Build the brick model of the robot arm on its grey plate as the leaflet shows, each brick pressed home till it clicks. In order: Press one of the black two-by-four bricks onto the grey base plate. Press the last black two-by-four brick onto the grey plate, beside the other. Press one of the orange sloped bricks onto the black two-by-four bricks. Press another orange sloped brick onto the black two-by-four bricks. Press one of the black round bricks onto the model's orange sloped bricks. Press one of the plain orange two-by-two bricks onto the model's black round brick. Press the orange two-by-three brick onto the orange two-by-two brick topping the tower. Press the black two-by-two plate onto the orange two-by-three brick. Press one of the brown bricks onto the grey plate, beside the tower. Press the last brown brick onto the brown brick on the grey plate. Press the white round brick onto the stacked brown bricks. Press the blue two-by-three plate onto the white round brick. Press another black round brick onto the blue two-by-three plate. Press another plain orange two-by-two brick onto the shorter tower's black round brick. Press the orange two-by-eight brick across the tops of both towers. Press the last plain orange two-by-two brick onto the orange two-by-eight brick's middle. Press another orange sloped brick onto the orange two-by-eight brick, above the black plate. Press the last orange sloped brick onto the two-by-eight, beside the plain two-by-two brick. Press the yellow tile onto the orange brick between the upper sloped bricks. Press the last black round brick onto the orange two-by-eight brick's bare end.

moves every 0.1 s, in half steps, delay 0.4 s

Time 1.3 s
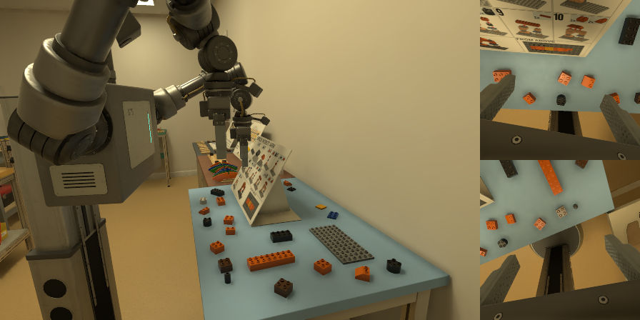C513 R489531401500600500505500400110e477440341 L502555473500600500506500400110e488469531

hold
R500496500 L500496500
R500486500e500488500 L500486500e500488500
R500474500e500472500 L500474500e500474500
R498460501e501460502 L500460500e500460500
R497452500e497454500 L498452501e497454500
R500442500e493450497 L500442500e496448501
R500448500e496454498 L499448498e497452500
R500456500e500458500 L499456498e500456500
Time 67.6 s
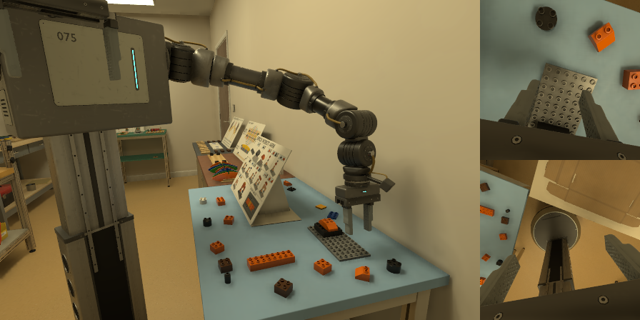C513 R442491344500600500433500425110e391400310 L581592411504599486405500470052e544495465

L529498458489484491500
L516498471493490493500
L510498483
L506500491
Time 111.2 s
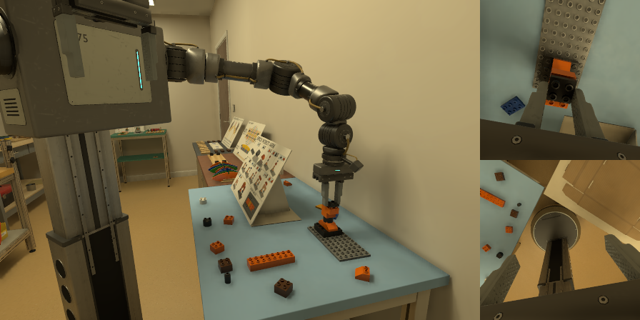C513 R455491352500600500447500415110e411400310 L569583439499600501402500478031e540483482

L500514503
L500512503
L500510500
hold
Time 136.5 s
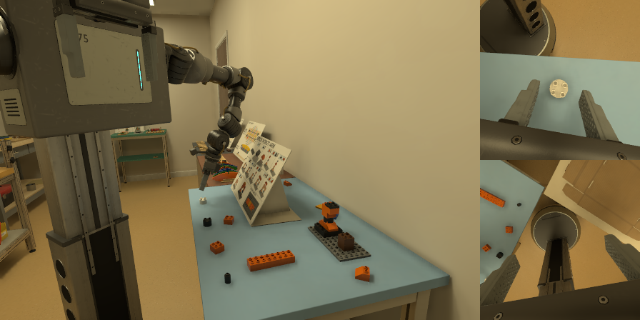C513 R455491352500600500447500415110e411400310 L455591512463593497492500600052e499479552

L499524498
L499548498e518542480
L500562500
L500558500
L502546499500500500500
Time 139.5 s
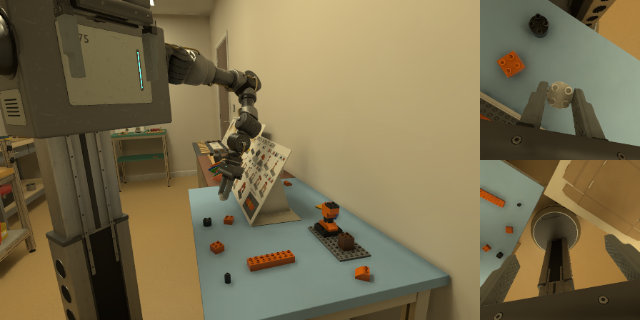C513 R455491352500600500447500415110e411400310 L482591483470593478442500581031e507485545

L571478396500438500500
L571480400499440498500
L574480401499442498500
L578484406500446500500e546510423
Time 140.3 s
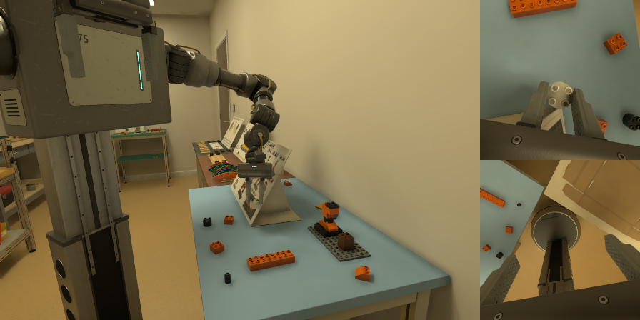C513 R455491352500600500447500415110e411400310 L509583445494593463401500515030e522491526

L610500451502488499500
L614506461
L616510469e515496452
L616512477499500498500e515498448
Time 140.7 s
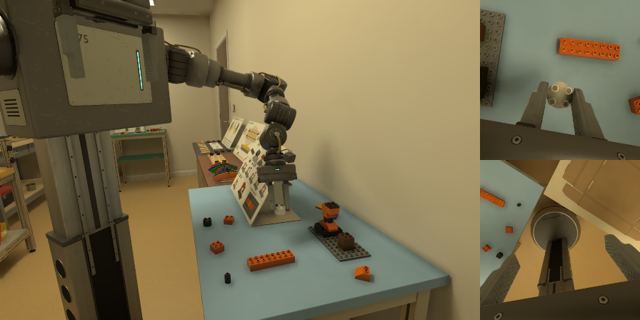C513 R455491352500600500447500415110e411400310 L530581426506593463402499482030e531492511

L612514485e511502450
L605514489e510502449
L577510494
L548506498
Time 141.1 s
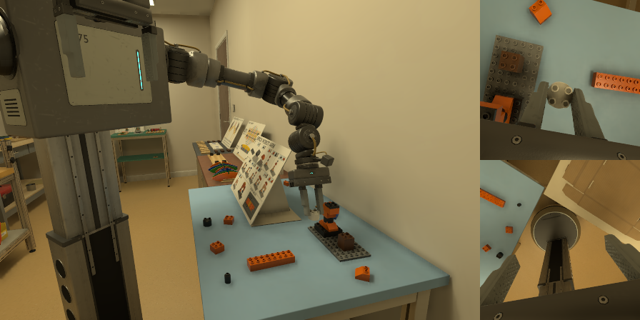C513 R455491352500600500447500415110e411400310 L551582419507593464402499479030e535492500

L520502501
L506500501
L501500502
hold
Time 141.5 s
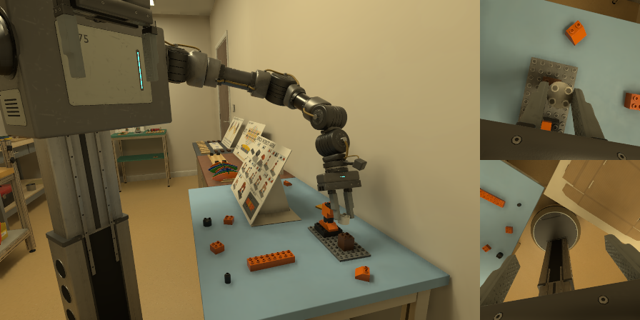C513 R455491352500600500447500415110e411400310 L571585417507593463402499479030e537492490

hold
hold
L498514501
L498528501
L498538501
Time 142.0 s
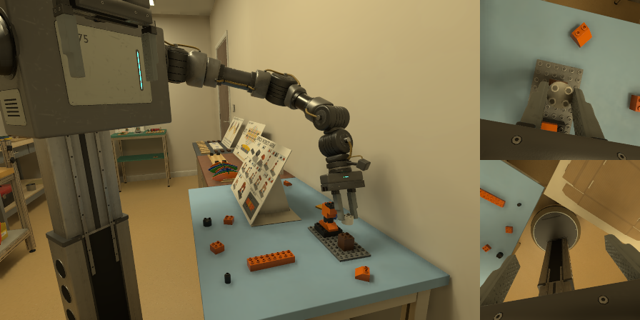C513 R455491352500600500447500415110e411400310 L574585417508593463402500478030e537493488

L500536500
L500528500
L500518500
L499510498
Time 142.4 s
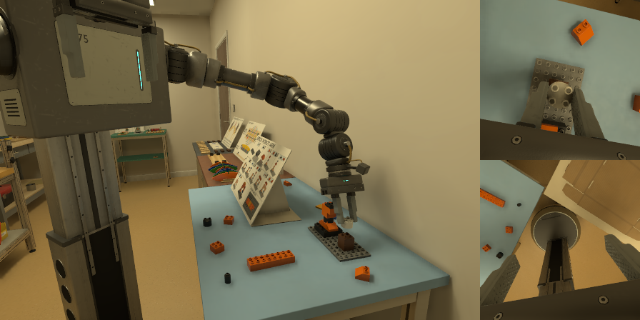C513 R455491352500600500447500415110e411400310 L574589417508593463402500479030e537494487

L498508501
L498510501
L500510500
L500514500
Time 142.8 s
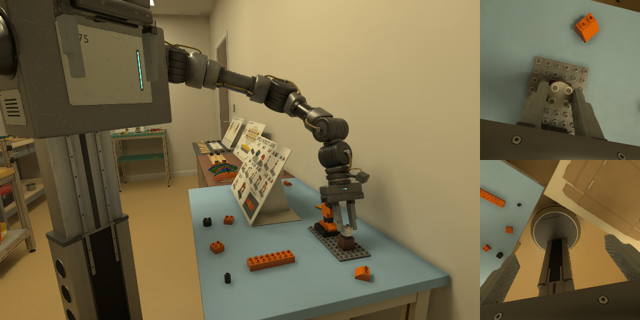C513 R455491352500600500447500415110e411400310 L574594417508593463402500479030e536498485

L500518500
L500518500
hold
L500510500
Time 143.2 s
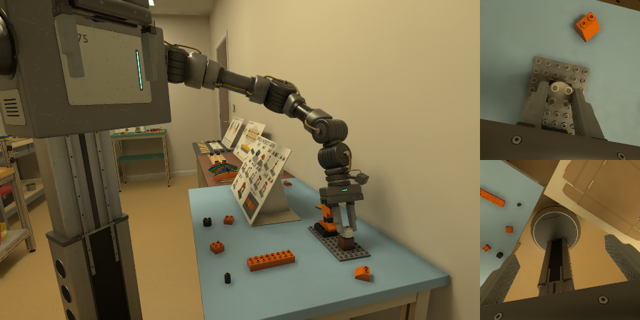C513 R455491352500600500447500415110e411400310 L574595417508593463402500478030e536499485

L500506500
L500504500
L500502500
hold
L500500500
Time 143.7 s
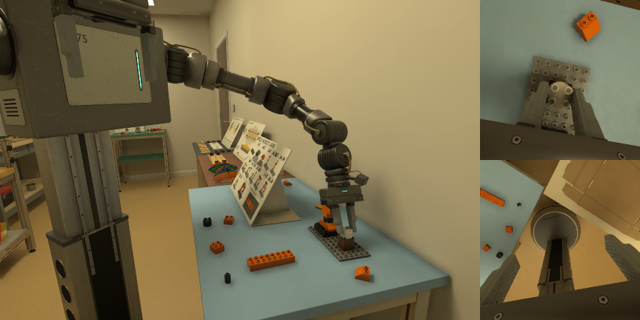C513 R455491352500600500447500415110e411400310 L574596417508592463402500478030e536499485

hold
hold
L500500500500500500513
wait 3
L499492498
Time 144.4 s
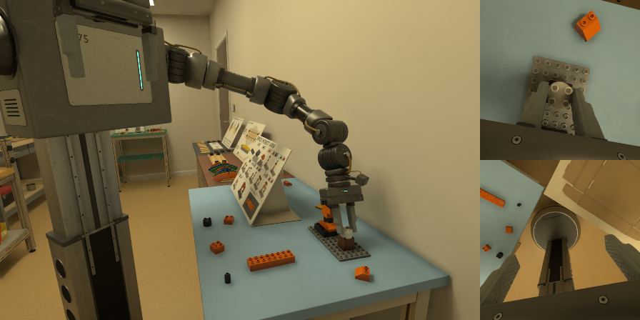C513 R455491352500600500447500415110e411400310 L574596417508593463402500478030e536499485

L500474500
L500450503501502502509
L499426506504508502500
L505416524508516501500e513436515
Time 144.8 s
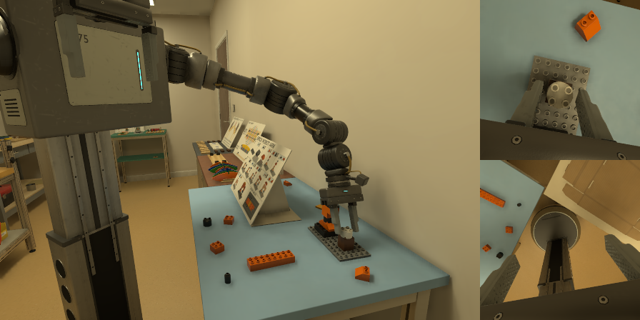C513 R455491352500600500447500415110e411400310 L574596417508593463402500478043e536499485

L512420555513528501500
L516444589518536502500
L518476612523542501500
L515506624524544500500
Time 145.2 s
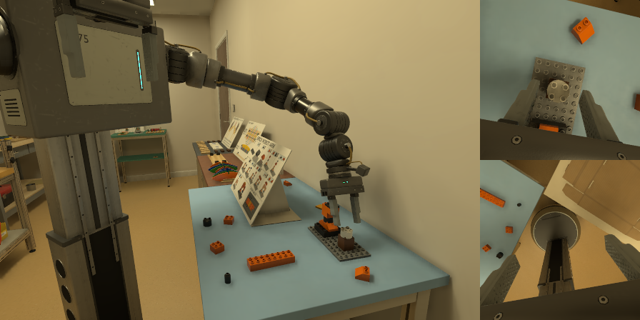C513 R455491352500600500447500415110e411400310 L574587418507593464402500480052e537494487

L509522626523546498500
L508532622524546495500
L513542616523544494500
L520552604520540493500e497508500
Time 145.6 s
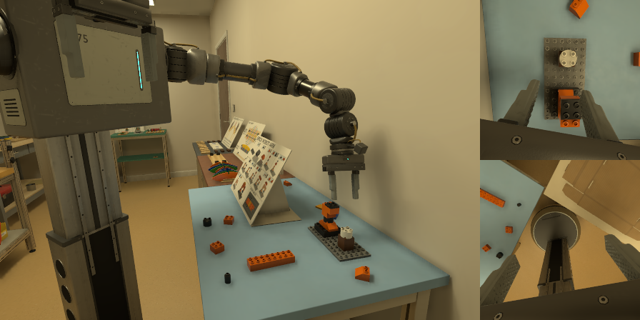C513 R455491352500600500447500415110e411400310 L576575433500597474400500503052e538482492

L522556583514532492500
L519552555511522495500
L512544531507514495500
L505530514505508497500
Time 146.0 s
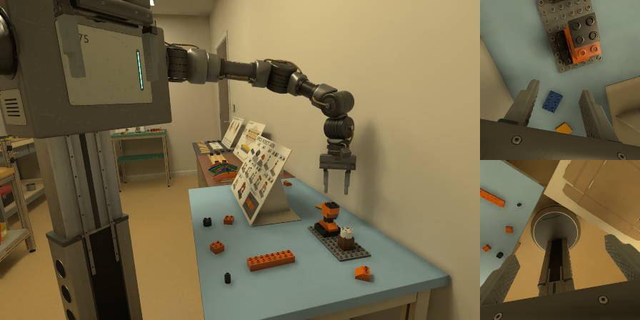C513 R455491352500600500447500415110e411400310 L579581457496599490406500535052e538481496

L501516504
L500508500502502499500
hold
L500500500
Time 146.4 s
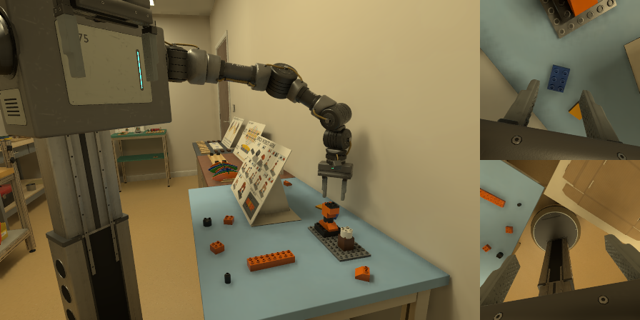C513 R455491352500600500447500415110e411400310 L582592470499600499414500550052e537486493

hold
hold
L500522500
L499546498
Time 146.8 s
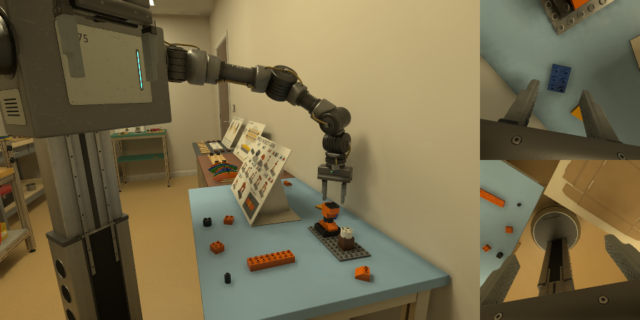C513 R455491352500600500447500415110e411400310 L582594471500600500415500552052e537487492

L497562500
L500560500
L500548500
L499532498
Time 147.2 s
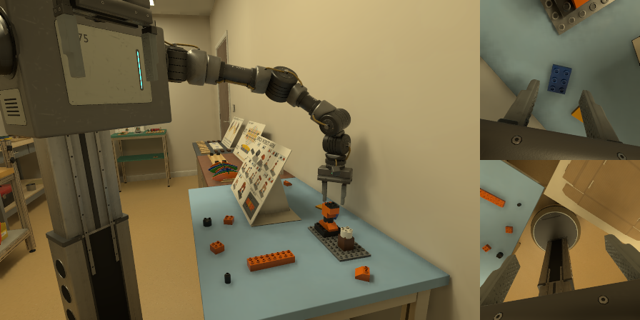C513 R455491352500600500447500415110e411400310 L582595471500600500415500552052e537488492

L500516500
L500508500
hold
L500502500
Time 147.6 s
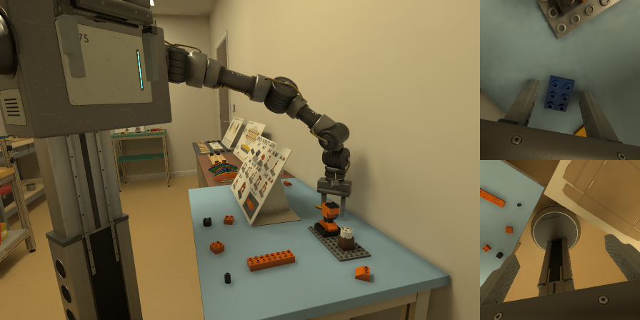C513 R455491352500600500447500415110e411400310 L582608470499600500415500552052e536498486

hold
L500500500500500500468
hold
hold
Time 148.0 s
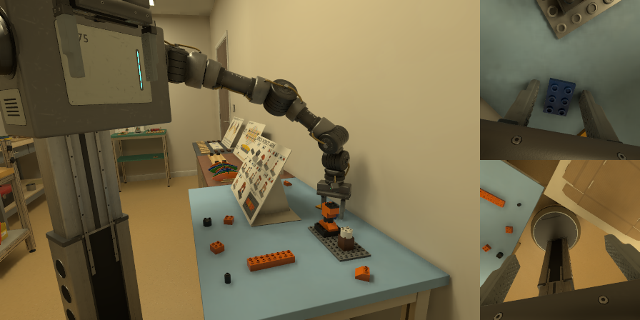C513 R455491352500600500447500415110e411400310 L582609471500600500415500552052e535500484

hold
hold
hold
hold
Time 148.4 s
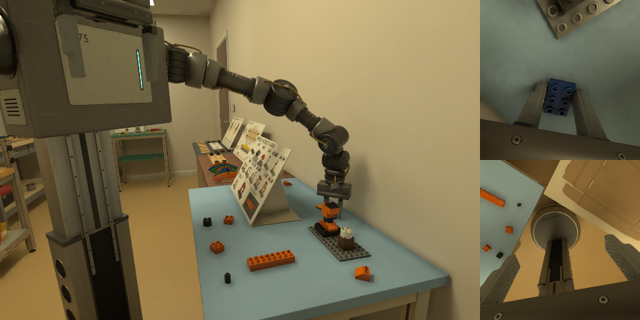C513 R455491352500600500447500415110e411400310 L582609471500600500415500552031e535500484

hold
L498486501
L498468501
L500446500500498500500
L499430498500496500500
L501408487500486500500
L500398473500476500500
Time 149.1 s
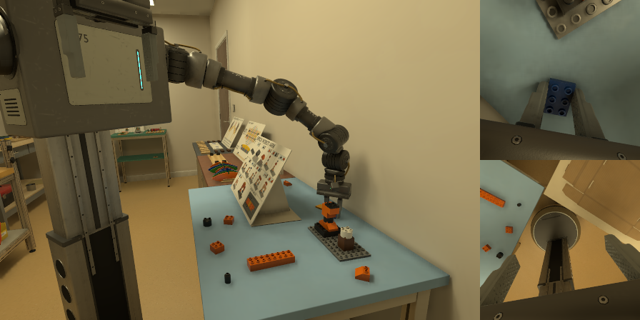C513 R455491352500600500447500415110e411400310 L582608471500600500415500552031e535499485

L499404444501468502500e510440493
L497426419501464502500
L490444397501460502500
L485456388500456500500
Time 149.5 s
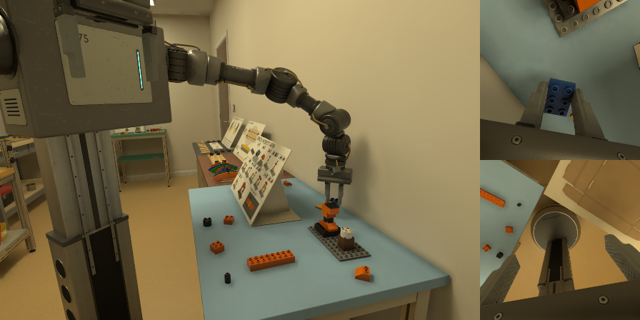C513 R455491352500600500447500415110e411400310 L582595470500600500413500549031e537489492

L476466387500456500500
L470476389498458501500
L467494388498460501500
L471514390500462500500
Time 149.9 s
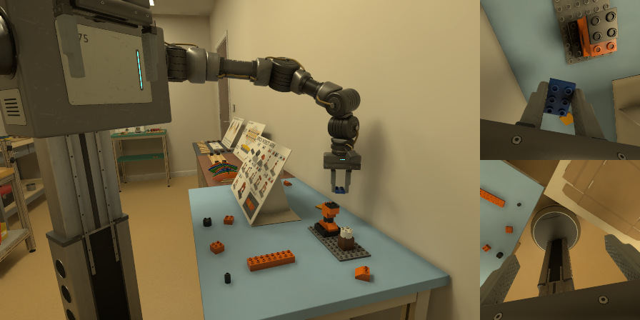C513 R455491352500600500447500415110e411400310 L581578452500600500402500522031e539480488

L480532409500470500500
L488540435500480500500
L493536463500488500500
L496528483500492500500
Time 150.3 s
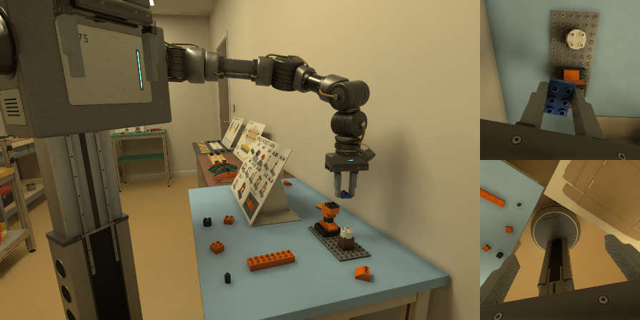C513 R455491352500600500447500415110e411400310 L577574433500600500400500496031e540480475

hold
hold
L500500500
hold
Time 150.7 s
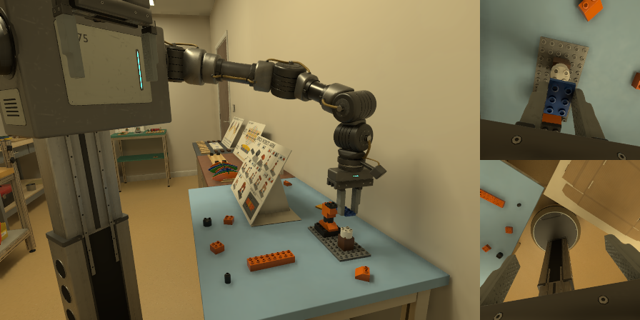C513 R455491352500600500447500415110e411400310 L574582418500600500402500479031e538487461

hold
hold
hold
hold
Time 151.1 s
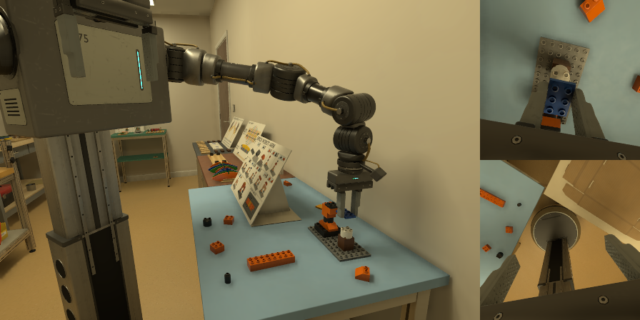C513 R455491352500600500447500415110e411400310 L574583418500600500402500478031e538488460

L500514500
L500528500
L500538500
L502534499
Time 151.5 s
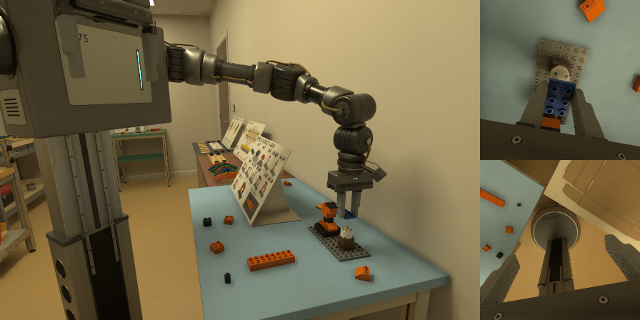C513 R455491352500600500447500415110e411400310 L574583418500600500402500478031e538488460

L500530500
L500520500
L498512501
L498508501
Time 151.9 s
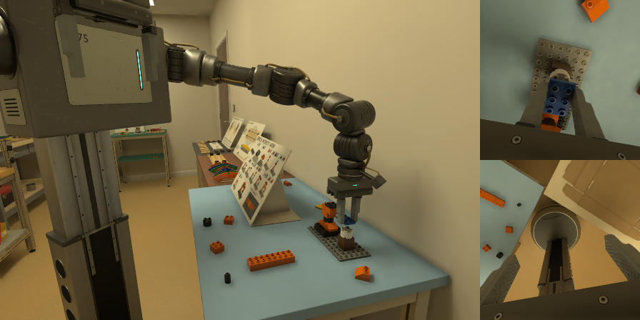C513 R455491352500600500447500415110e411400310 L574588418500600500402500479031e537491458

L500508500
L500510500
L500514500
L500518500
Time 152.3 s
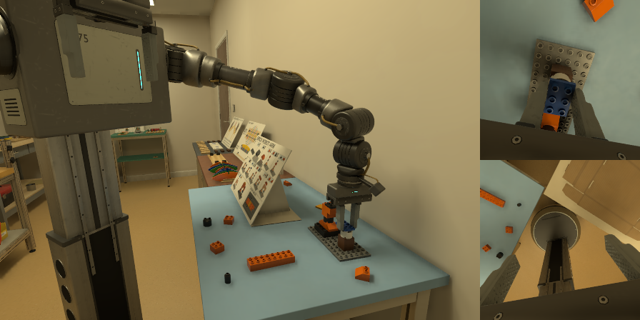C513 R455491352500600500447500415110e411400310 L573592418500600500402500479031e536494456

hold
hold
L500508500
L500504500
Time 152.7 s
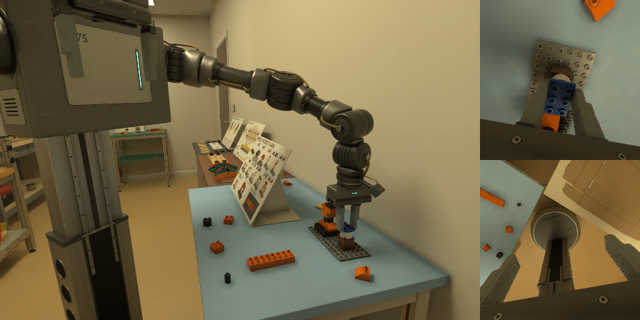C513 R455491352500600500447500415110e411400310 L574593418500600500402500478031e535495455

L500502500e503492500
L500500500
hold
hold
L500500500500500500513
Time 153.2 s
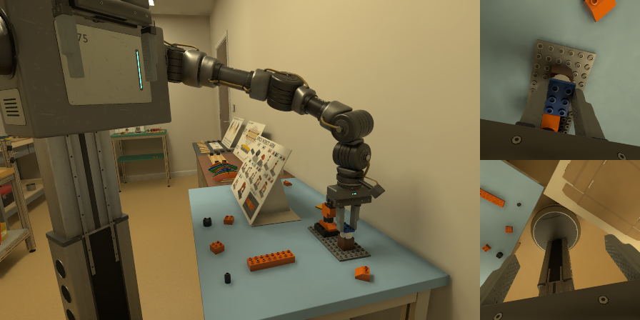C513 R455491352500600500447500415110e411400310 L574594418500600500402500478031e535495455

hold
hold
hold
L500496500
L500478500
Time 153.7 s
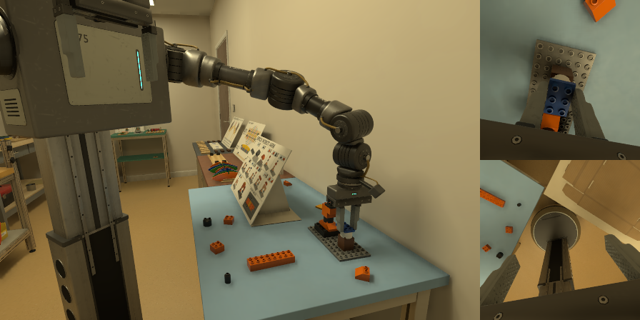C513 R455491352500600500447500415110e411400310 L574594418500600500402500478031e536494455

L494460499500502500508
L466456487497512500500
L433468474496522501500
L404486472494532499500
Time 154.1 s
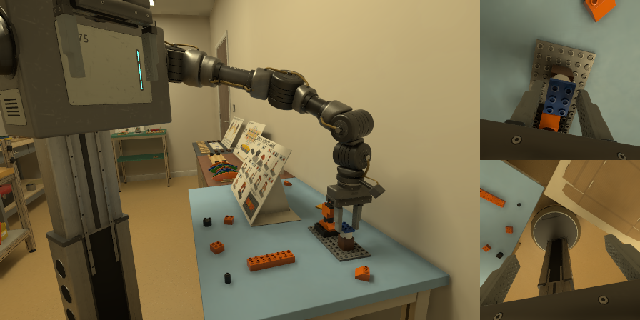C513 R455491352500600500447500415110e411400310 L574593418500600500402500479044e536494455

L388498474493540500500
L381506484490546503500
L377508496488552504500e502502545
L380510517488554504500
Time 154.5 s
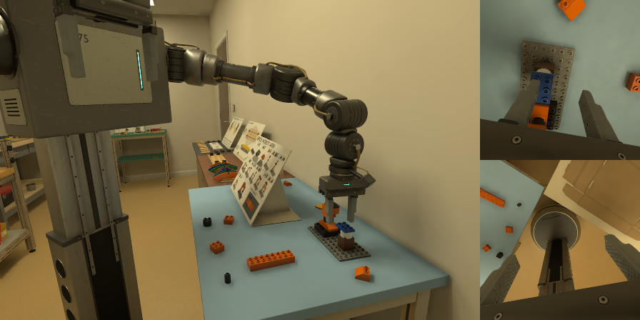C513 R455491352500600500447500415110e411400310 L565586415500600498401500489052e538489462

L383510532488556504500
L386510547489558505500
L391510558489560508500
L395510567490562510500
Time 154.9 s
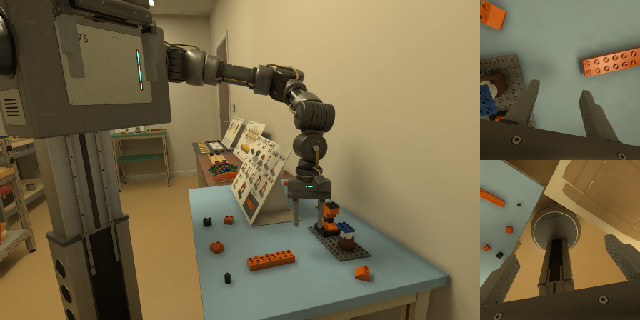C513 R455491352500600500447500415110e411400310 L544586412499600492401500517052e539490471

L396510571491562511500e491508563
L398508575491562511500e489506557
L402508579493560510500
L403506581494558512500
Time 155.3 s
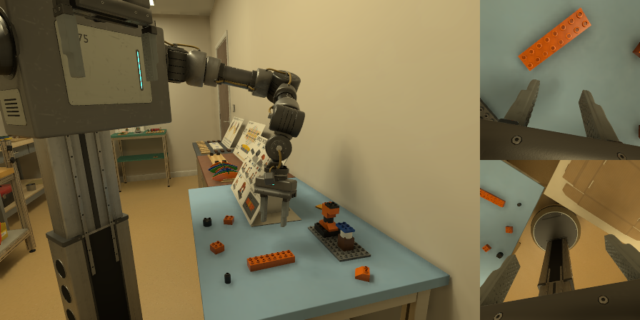C513 R455491352500600500447500415110e411400310 L521588420492599486416501554052e538492483

L400506581495556513500
L402504579496554512500
L404504578498550511500e489518523
L407502576500544510500e489520513
